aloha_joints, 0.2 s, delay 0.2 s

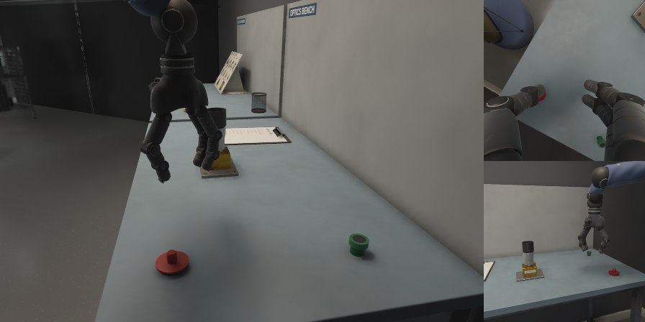R joints 29 139 -25 125 -73 40 141, 347 -659 1000, 1 0 -100, 84 -54 1, 70, tips 0 -47 176, 15 45 178, -15 45 178. Torso joints 421. Base. Camera -209 -893 1244, 91 19 -37, 21 -98 1
[0.502, 2.422, -0.430, 2.173, -1.272, 0.705, 2.461, 0.46, 0.000, -0.047, 0.176, 0.015, 0.045, 0.178, -0.015, 0.045, 0.178, 0.421, 0.000, 0.000, 0.000]

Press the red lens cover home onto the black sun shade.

[0.713, 2.497, -0.667, 2.298, -1.277, 0.644, 2.348, 0.46, 0.000, -0.047, 0.176, 0.015, 0.046, 0.178, -0.015, 0.046, 0.178, 0.421, 0.000, 0.000, 0.001]
